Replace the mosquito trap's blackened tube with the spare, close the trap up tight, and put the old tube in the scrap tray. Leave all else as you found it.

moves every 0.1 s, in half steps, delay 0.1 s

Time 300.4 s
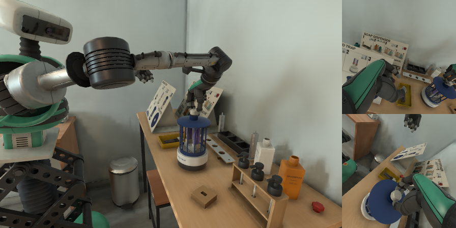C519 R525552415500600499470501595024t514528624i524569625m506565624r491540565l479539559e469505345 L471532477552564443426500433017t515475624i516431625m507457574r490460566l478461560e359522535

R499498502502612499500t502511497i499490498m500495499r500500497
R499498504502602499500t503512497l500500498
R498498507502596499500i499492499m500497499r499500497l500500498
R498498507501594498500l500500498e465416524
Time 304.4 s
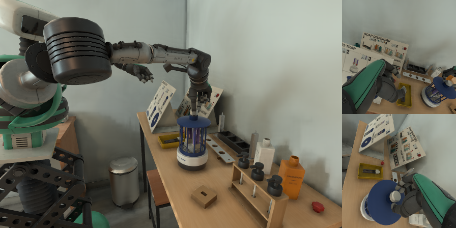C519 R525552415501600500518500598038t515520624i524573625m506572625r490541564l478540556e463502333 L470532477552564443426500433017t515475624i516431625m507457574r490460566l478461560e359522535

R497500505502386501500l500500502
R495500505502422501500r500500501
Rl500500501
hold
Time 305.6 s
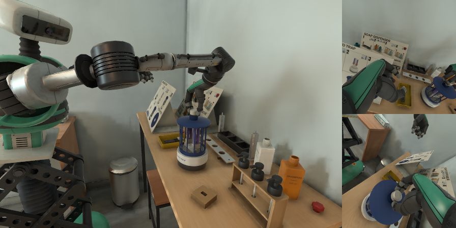C519 R524552416500600500447500585027t515526624i524568626m506568625r490540566l479539560e471508353 L470532477552564443426500433017t515475624i516431625m507457574r490460566l478461560e359522535

R502500499498574501500t500504499i499497499r500500499l500500499
R501500498498606501500t501509498i499496499m500498499r500500497l500500498
R499498498501614498500t502513496i499492498m500496498l501500497
R498496501501608498500i499492498r500500497
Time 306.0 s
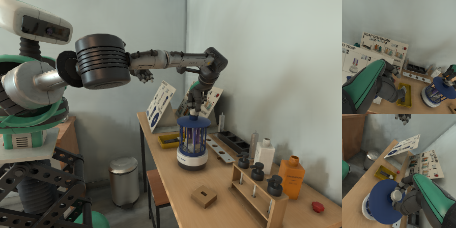C519 R525553415499600499496501600023t514528624i524567626m506566624r490540564l479539558e465503336 L471532477552564443426500433017t515475624i516431625m507457574r490460566l478461560e359522535

R499496502502602499500t503512497i498490498m500495499r500500497l501501497
R500496506502596499500m500496499r500500497
R500496506501594498500r500500497l500500498
R499496504499592498500t504514497i499492498m500498500r500500497l500500498
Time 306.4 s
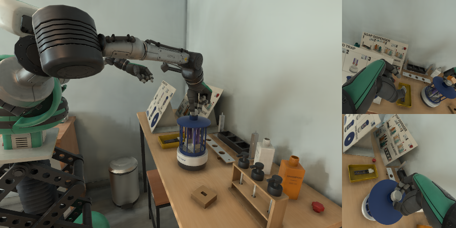C519 R524553415499600500556500583021t513528624i524565626m506563624r490540561l479540555e459496330 L471531476552564443426500433017t515475624i516431625m507457574r490460566l478461560e359522535

R499496504499590498500t504512497i499494498m500499500
R501496504499564498500t502505499i500497499r500501500l500501500e487450545
Rt500499500i499500500m500500499r500500502l500500501e500490516
R502498501498482501500t500498500i500501500m500501500e512532476
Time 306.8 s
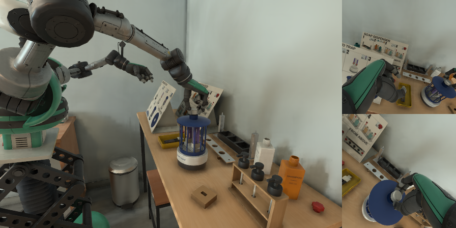C519 R524553415500600501592500539022t513528624i524566626m506563624r491540559l479540553e454482338 L470531477552564443426500433017t515475624i516431625m507457574r490460566l478461560e359522535

R501500498498442501500t501498500i500502500m500502500
R501500498500418500500t501499500i500503500m500503500
R501498498502412499500t501498500i500505500m500505500l501500501
R502498499502408499500t501497500i500506500m500506501r500500502l500500502
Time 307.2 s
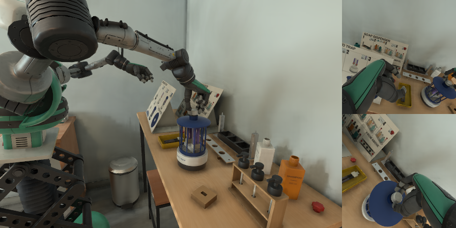C519 R524553416499600500576501565028t513523624i524568626m506565624r491540561l479540554e457491332 L470531476552564443426500433017t515475624i516431625m507457574r490460566l478461560e359522535

R502498499502406499500t502497500i500504500m500505501l500499503
R501500498502400499500t502499500m500504501r500500502
R499500498500392500500t501504500i500496499m500498500r499500504l500500504
R498500501500384500500t500506500i500494500m500496500
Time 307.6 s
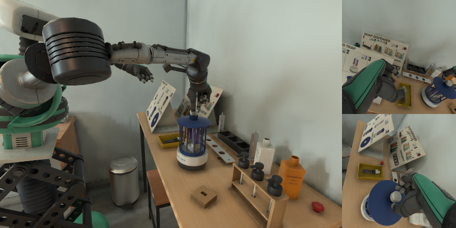C519 R525552415500600500510500599037t515521624i524573626m506572625r491540563l479539557e465504336 L471532477552564443426500433017t515475624i516431625m507457574r490460566l478461560e359522535

R497500503502384501500m500495500l500500502
R497500503502420501500t500504500i500501500m500496500
R499500502501470502500t500501500i500498499m500499500
R499498498498536501500t500504499i500496499m500499499r500500499l501500499
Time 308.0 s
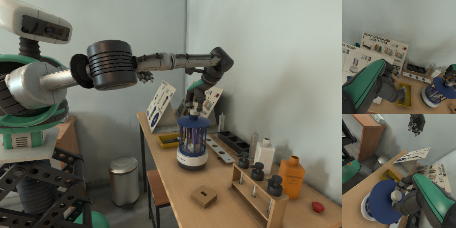C519 R525552416500600501449499586027t515526624i524569626m506567625r490540566l478539560e471508351 L471532477552564443426500433017t515475624i516431625m507457574r490460566l478461560e359522535

R499500498496590501500t501509498i499492499m500497499r500500497l501500497
R499498496498614501500t501514496i499492498m500494498
R498498499500614500500t502512497i499492498r500500497l501500497
R499498502502606499500t503512497i499491498r500500497l501500497
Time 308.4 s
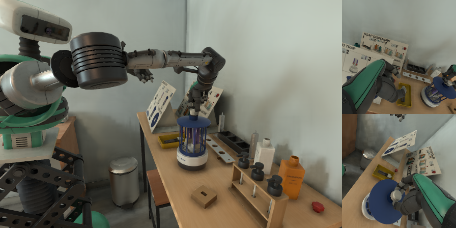C519 R525553415500600499504501600021t514529624i524567625m506564624r490540563l479539557e464503334 L470531476552564443426500433017t515475624i516431625m507457574r490460566l478461560e359522535

R499498504502600499500
R500498506501596498500r500500497l500500498e465428499
R500498506499594498500t504513497i498492498r500501497l500500498
R499498504500594500500
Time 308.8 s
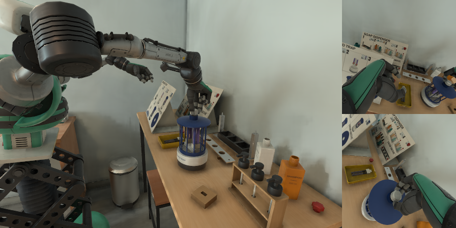C519 R524553415500600500567500574021t513528624i525566625m506563624r490539560l479539554e457490332 L470531476552564443426500433017t515475624i516431625m507457574r490460566l478461560e359522535

R499498504500584500500t503509498i499495499m500498500r500500499e477430556
R501498502499552498500t501502500i500499500m500499500r500499501l500500501e490466534
R501498502499510498500t500499500i501501500m500501500
R502500499499462498500t500499500i500501500m500502500
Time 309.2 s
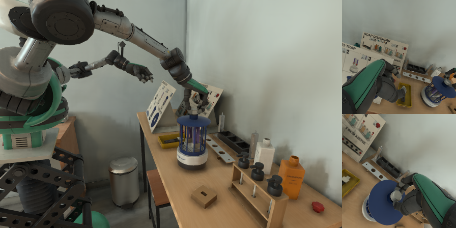C519 R524553415500600501593500537022t513528624i524566625m506563624r490540559l479539553e454481339 L470532477552564443426500433017t515475624i516431625m507457574r490460566l478461560e359522535

R502500499500428500500t501499500i500502500m500503500
R501500498500412500500t501499500i500503500m500503500
R502500499500408500500t502498499i500505500m500506500r500500502l501500502
R502500499502406499500t501497500r500501504
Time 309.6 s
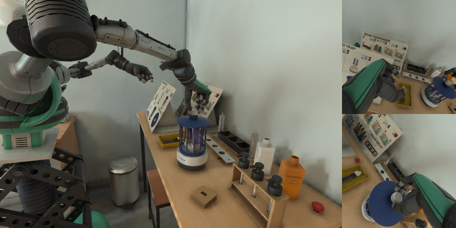C519 R524552416500600500565500576030t514523625i525569625m506567624r490539560l478539554e459495331 L470531477552564443426500433017t515475624i516431625m507457574r490460566l478461560e359522535

R501500498502402499500t502497500i499503500m500505501
R499500498502396499500t501499500r500501503l500500502
R498500501500390500500t501506500i499495500m500496501r500500503l500500503
R498500501501382502500t500506500i500495500l500500503
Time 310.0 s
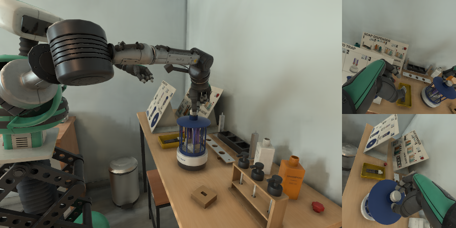C519 R525552415501600500500500600037t515521624i524573625m506572625r490540564l479539557e466504338 L470531477552564443426500433017t515475624i516431625m507457574r490460566l478461560e359522535

R497500503501398502500i500495500m500495500
R497500503501442502500t500504500i500499500m500496500
R498500501500504500500t500501499i500498499m500499499
R499500496498566501500t500506499i500496499m500497499r500501498l500500499
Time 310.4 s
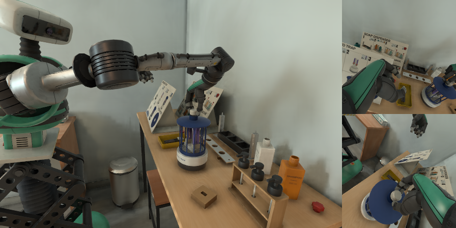C519 R525552416500600500447500585025t515527624i524569626m506566625r490540566l479539559e471507351 L471532477552564443426500433017t515475624i516431625m507457574r490460566l478461560e359522535

R499498496498604501500t501511497i499494498m500496498r500500497l501500497
R499498498500614500500t502512497i499493498m500495498
R499498502502612499500t503512497i499491498m500494498r500500497l501501497
R499498504502604499500r500500497
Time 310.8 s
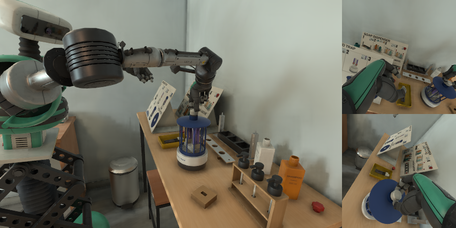C519 R525553415500600499514501599022t514529624i524568625m506564624r490540563l479539557e463501333 L470531476552564443426500433017t515475624i516431625m507457574r490460566l478461560e359522535

R499498504502596499500m500496499r500500497l500500498
R500498506500592500500r500500497l500500498
R500498506499592498500m499498499l500500498e467410542
R499498504499592498500t503512497i498494499r500500498
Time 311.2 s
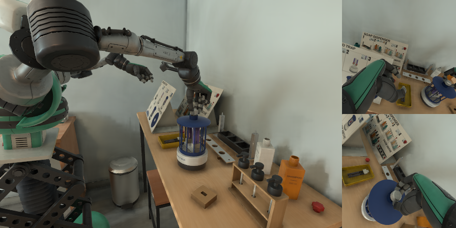C519 R524553415499600500567500574021t514528624i524566625m507563624r491540560l479540554e458492331 L470531476552564443426500433017t515475624i516431625m507457574r490460566l478461560e359522535

R501498502499568498500t502505499i499497500m500499500r500500499e482444548
R501498502499534498500t501500500i501500500m501500500r500500501l500500501e499486519
R502500499498486501500t500499500i501501499m501501500
R501500498498442501500t501499500m500502500
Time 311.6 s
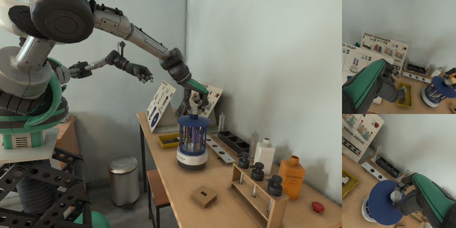C519 R524553416500600501593500536023t513527624i524567626m506563624r491540559l479540553e454481339 L470531477552564443426500433017t515475624i516431625m507457574r490460566l478461560e359522535

R501500498500416500500t501499500i500503500m500503500
R502500499502410499500t501498500i500504501m500504500
R502500499502408499500t501497499i499504500m500506500r500500502l500500502
R502500499500406500500t501497500i499503500m500506501r500501503
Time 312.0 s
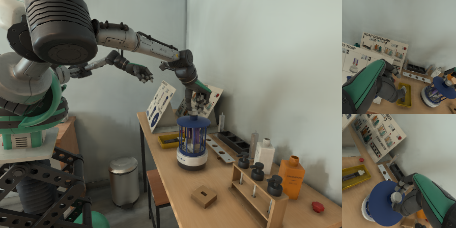C519 R524553416500600500565500576030t514523624i525570625m506566624r491540560l479540554e458493331 L470531477552564443426500433017t515475624i516431625m507457574r490460566l478461560e359522535

R501500498500398500500r500500504
R499500498502392499500t500499500r499501503l500500502
R498500501502384499500m500501500r499500502
R497500503502384501500t500501500r500500502l500500502
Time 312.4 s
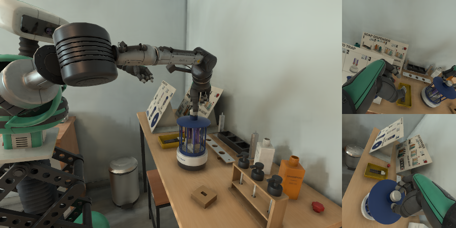C519 R525552415501600500490500600037t515520624i524572625m506572625r490541564l478540557e467505341 L471531477552564443426500433017t515475624i516431625m507457574r490460566l478461560e359522535

R497500503501420502500
R497500503501464502500
Rr500500501l501500501
hold
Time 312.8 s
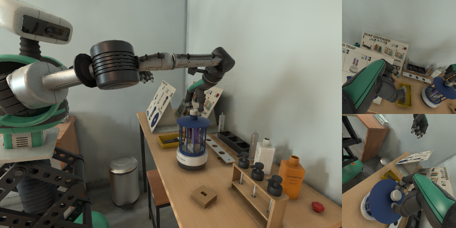C519 R525552416500600501446499584037t515521624i524572625m507573625r490540565l478540558e471507352 L471532477552564443426500433017t515475624i516431625m507457574r490460566l478461560e359522535

hold
Rl500499501
hold
R499500498
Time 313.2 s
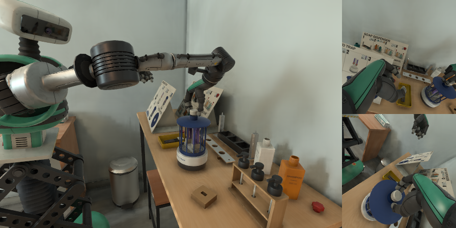C519 R524552416500600501446499584037t515521624i524572625m507573625r490540566l479539560e471507353 L471532477552564443426500433017t515475624i516431625m507457574r490460566l478461560e359522535

hold
R499500498
hold
hold
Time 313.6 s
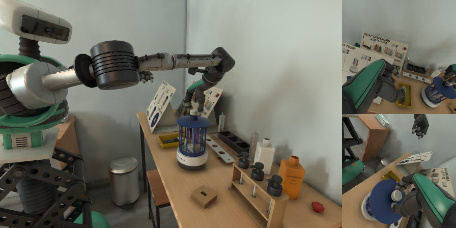C519 R524553415500600501446499584037t515521624i524572625m507573625r490540566l479539560e471507353 L470531477552564443426500433017t515475624i516431625m507457574r490460566l478461560e359522535

Rt500505500i500496500m500495500
R498498501500502500500
Ri500496500m500495500
R500498500500508500500t500504500i500496500m500495500
R500500500498548501500i500496500
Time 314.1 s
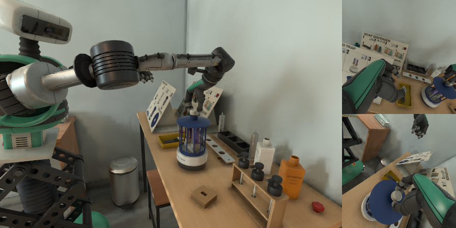C519 R524552416500600501447499585028t515526624i524569625m506568625r490540566l479539560e471507352 L471532477552564443426500433017t515475624i516431625m507457574r490460566l478461560e359522535

R502500499498592501500i500499500m500499500
R499498498500614500500t501507498i499498499m500498499r500500498l500501498
R498498499501614498500t502512497i499495499m500496498r500500497l501500497
R498498501501606498500t502512497l501500497
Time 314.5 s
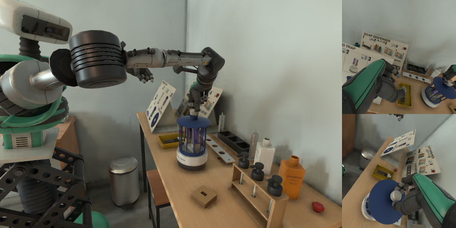C519 R525553415499600499506501600023t514528624i524568625m507565625r490540565l479539559e463502334 L471531476552564443426500433017t515475624i516431625m507457574r490460566l478461560e359522535

R497496505502598499500t503513497i499492498m499494498r500500497l501500497
R498496507502594499500i499492498r500500497
R500496506500592500500t504513497r500500497l500500498e467414531
R499496504499592498500t505514496r500500497l500500498
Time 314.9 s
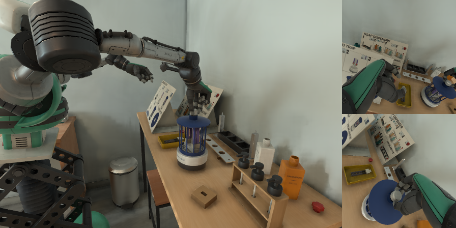C519 R524553415499600500569500573021t513529624i524566625m506562624r491540561l479539555e457489333 L471532477552564443426500433017t515475624i516431625m507457574r490460566l478461560e359522535

R501496502499580498500t503508498i499496499m500498499r500500499l500500499e476430558
R501498502499548498500t500501500i500499500m501500500r500500501l500500501e492470531
R502498501499506498500t500499500i500501500m500501500
R502498499500458500500t501499500i500502500m500502500
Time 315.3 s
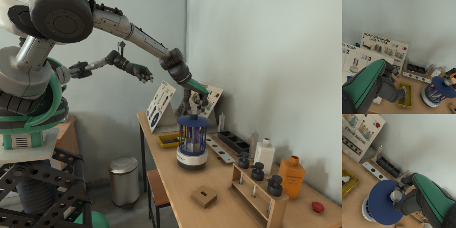C519 R524553415500600501593500536022t512527624i524566625m506562624r491540561l479539555e454481339 L470531477552564443426500433017t515475624i516431625m507457574r490460566l478461560e359522535

R499500498500426500500t501499500i500503500m500503500
R501500498500412500500t501499500i500503500m500503500
R502498499499408498500t502497500i500505500m500507501r500500502l500500501
R502500499500406500500t502496500i500503500m500507501l500500502
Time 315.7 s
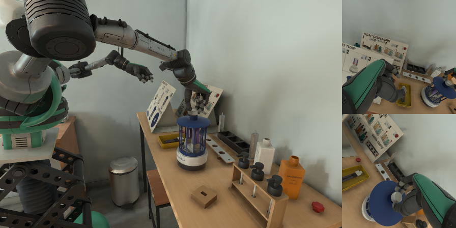C519 R524553416500600500564500577029t513523624i524570625m506566624r491540561l479539555e459494331 L470531477552564443426500433017t515475624i516431625m507457574r490460566l478461560e359522535

R501500498502402499500t502497500l500500503
R499500498502396501500t501499500r500500502l500500502
R500498500502388501500t500506500i499495500m500495500r499500503l500500502
R499500502500380500500m500495500
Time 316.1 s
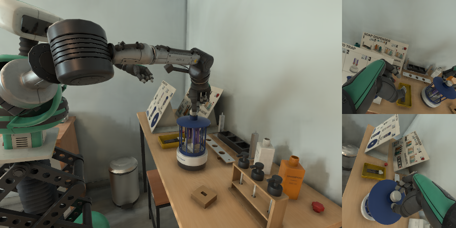C519 R524552415500600500508500600037t515520624i524572625m506572625r491540564l478539558e464502334 L470531477552564443426500433017t515475624i516431625m507457574r490460566l478461560e359522535

R497500503502402499500i500495500m500495500
R497500503501448502500t500505500i500500499m500496500
R498500499499510502500t500503499i500498499m500499499
R499500496498572501500t501507498i499496499m500498499r500501498l501500498
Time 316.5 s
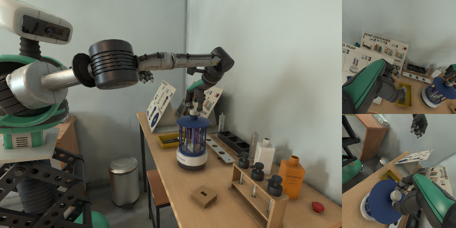C519 R525552416500600501447499585026t515527624i524568625m506566625r490540566l478539559e471507352 L471532477552564443426500433017t515475624i516431625m507457574r490460566l478461560e359522535

R499498496498606501500t501512496i499493499m500496498r500500497
R498498499500614500500t502511497l501501497
R499498502500610500500t502511497i499491498m500495498r500500497
R497498505502604499500m500496499r500500497l501500498
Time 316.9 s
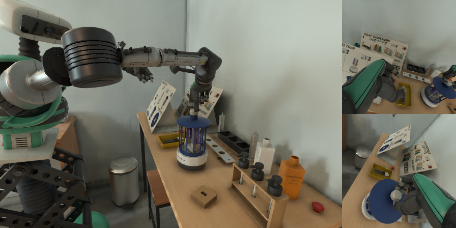C519 R525553415500600499506501600021t514530623i524568625m506564624r490540563l479540557e465503335 L470531476552564443426500433017t515475624i516431625m507457574r490460566l478461560e359522535

R498498507502598499500t503511497r500500497l500500498
R500496506499594498500t504512497r500500497l500500498e465420517
R499498504499592498500
R499498504499590498500t504511498i499494499m500498500r500500498l500500498
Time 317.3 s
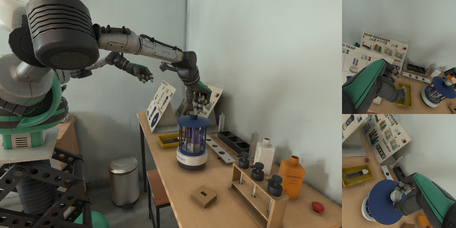C519 R524553415499600500569500573021t513529623i524567625m506563624r490540560l479540554e457491332 L470531476552564443426500433017t515475624i516431625m507457574r490460566l478461560e359522535

R501498504499564498500t502504499i500498500m500499500r500501500l501500500e484448548
Rt500499500i500501500m500501500r500500501l500500501
R502500499500482500500
R499500498500440500500t501499500i500502500m500502500
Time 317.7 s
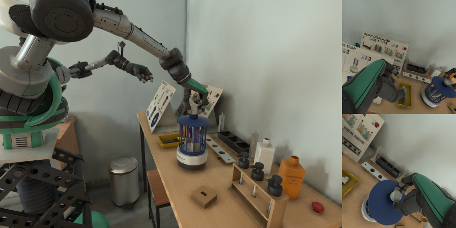C519 R524553416500600500593500538023t512527624i524567625m506563624r490540560l478540554e454481338 L470531477552564443426500433017t515475624i516431625m507457574r490460566l478461560e359522535

R501500498500416500500t501499500i500503500m500503500
R501500498500410500500t501498500i500505500m500505500
R502500499500408500500t501498500i500503500m500506501r500500502l501499502
R502500499502404499500t502497500i500502500m500505501r500501504l501499504
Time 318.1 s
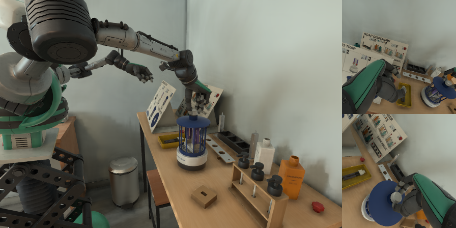C519 R524553415500600499557501582031t513523624i524571625m506568624r490540560l478540554e459496331 L470531477552564443426500433017t515475624i516431625m507457574r490460566l478461560e359522535

R501498498502398499500t502498500m500504501
R499498498502392501500t501504500i500498500m500498500r500500504l500500503
R498500501501384502500i500496500m500495500l500500502
R497502503501386502500t500505500i500496500
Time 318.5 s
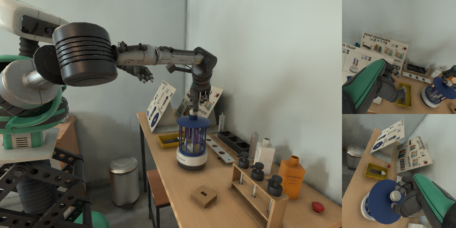C519 R525552415500600500498500600035t515522624i524572625m506571625r490540564l479539558e465503337 L470531477552564443426500433017t515475624i516431625m507457574r490460566l478461560e359522535

R497502505502424501500t500504500i500501500m500495500
R497500503500476500500t500503500i500501500
R499498496498544501500t500501500i499498500m500499500
R499498496498592501500t500506499i499494500m500498499r500501498l500500499
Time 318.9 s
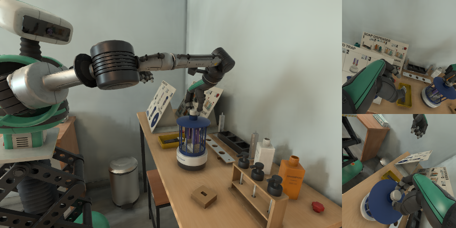C519 R525553416500600501448499586026t515527624i524571625m506565625r490540566l479539560e471507352 L471532477552564443426500433017t515475624i516431625m507457574r490460566l478461560e359522535

R497498497500614500500t501510497i499493499m500496498r500500497l501500497
R498500501500614500500t502513497i499491498m500494498r500500497
R499500502500606500500t503512497m500494498r500500497l501501497
R497498505500598500500t504513497i499492498r500500497
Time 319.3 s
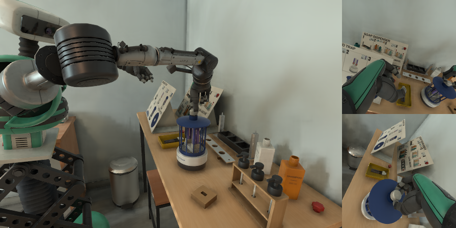C519 R525553415500600499516501599021t513529624i524568625m506563624r490540563l479539557e463502334 L470531476552564443426500433017t515475624i516431625m507457574r490460566l478461560e359522535

R498498507502594499500r500500497l500500498
R498498507502594499500m500497499r500500497l500500498e465410534
R499498504499594498500l500500498
R501498504499582498500t503508498i499496499m500498499e474426560
